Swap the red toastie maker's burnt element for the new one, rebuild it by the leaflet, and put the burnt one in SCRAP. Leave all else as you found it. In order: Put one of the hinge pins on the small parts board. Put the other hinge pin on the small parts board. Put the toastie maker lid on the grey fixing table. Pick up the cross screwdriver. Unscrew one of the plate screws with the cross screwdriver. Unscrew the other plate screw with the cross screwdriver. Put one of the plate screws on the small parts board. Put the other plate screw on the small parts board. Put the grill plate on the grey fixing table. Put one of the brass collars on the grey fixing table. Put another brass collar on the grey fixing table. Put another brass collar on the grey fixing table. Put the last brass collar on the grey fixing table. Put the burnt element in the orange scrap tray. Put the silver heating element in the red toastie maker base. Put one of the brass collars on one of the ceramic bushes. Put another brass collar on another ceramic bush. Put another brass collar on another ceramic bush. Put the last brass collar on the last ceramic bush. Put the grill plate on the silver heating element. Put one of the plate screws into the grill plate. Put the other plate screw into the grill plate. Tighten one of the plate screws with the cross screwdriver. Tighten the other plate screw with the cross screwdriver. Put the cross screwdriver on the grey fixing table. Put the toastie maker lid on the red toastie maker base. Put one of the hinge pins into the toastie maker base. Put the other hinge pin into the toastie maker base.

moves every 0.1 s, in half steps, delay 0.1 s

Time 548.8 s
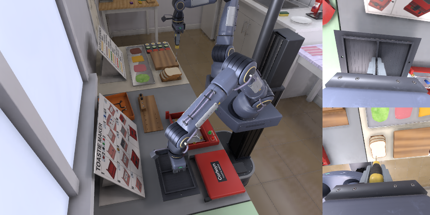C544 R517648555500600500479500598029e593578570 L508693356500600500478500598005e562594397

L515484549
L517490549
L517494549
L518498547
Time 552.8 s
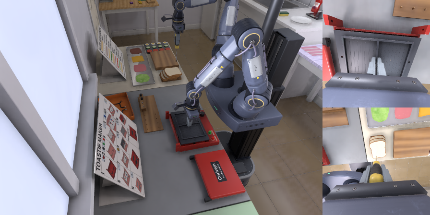C544 R517648555500600500479500598029e593578569 L530703427500600500478500598005e572578425

L502498498
L502500498
L502502498
L500504498
L500504498
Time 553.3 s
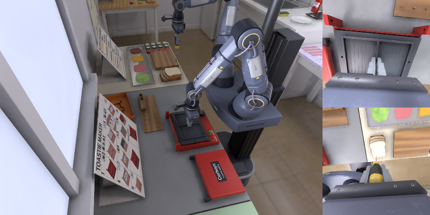C544 R517648555500600500479500598029e593578569 L530704426500600500478500598005e571579425

L500504498
L502504500
L502504500
L502502500
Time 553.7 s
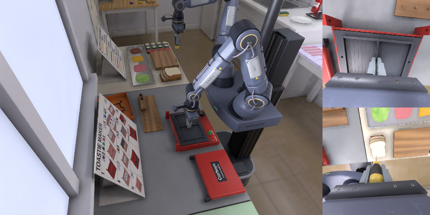C544 R517648555500600500479500598029e593578569 L530705426500600500478500598005e570579426

L502502500
L502502500
L504504501
L504504501
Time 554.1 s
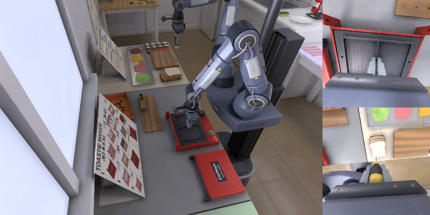C544 R517648555500600500479500598029e593578569 L530707426500600500478500598005e569580426

L504504501
L504502501
L502496500
hold
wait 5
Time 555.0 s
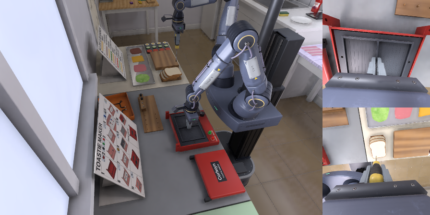C544 R517648555500600500479500598029e593578569 L530707426500600500478500598005e568580426

L502496498
L502498498
hold
L502500500
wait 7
L500498498
hold
L500496498
hold
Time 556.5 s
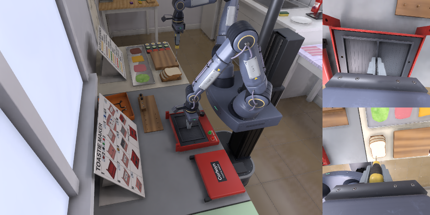C544 R517648555500600500479500598029e593578569 L530707426500600500478500598005e568580426

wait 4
L502498498
L502500498
hold
L502500500
hold
hold
L502496498
hold
hold
hold
L502500500500500500515
hold
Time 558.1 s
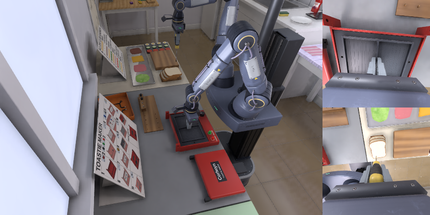C544 R517648555500600500479500598029e593578569 L530707426500600500478500598005e568580425

hold
hold
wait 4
L500498500500500500480
L500500500
